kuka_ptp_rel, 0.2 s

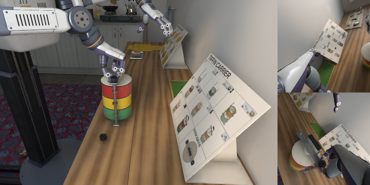R joints 88 42 -92 108 -104 52 -160, 541 -68 215, 0 0 -100, 65 76 0, 10, tips 8 29 125, 21 62 125, 6 45 69, -10 42 62, -22 40 56. L joints 109 57 -102 108 79 -60 39, 578 221 312, 0 0 -100, -96 30 0, 96, tips 15 35 108, 21 -128 108, 4 -128 109, -12 -129 106, -31 -124 85. Torso joints 739. Base. Camera 866 -586 473, -35 81 -47, 91 41 1

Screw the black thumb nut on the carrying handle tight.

R: PTP_REL {A1 -0.01, A2 0.05, A3 0.01, A4 0.04, A5 0.00, A6 -0.01, A7 -0.01}
R: GRIP(0.0)
R: SET_thumb({thumb_x 2.3, thumb_y 0.9, thumb_z -0.6})
R: SET_index({index_x -1.4, index_y 0.4, index_z 0.0})
L: PTP_REL {A1 0.02, A2 -0.02, A3 0.00, A4 0.03, A5 -0.02, A6 -0.03, A7 0.05}
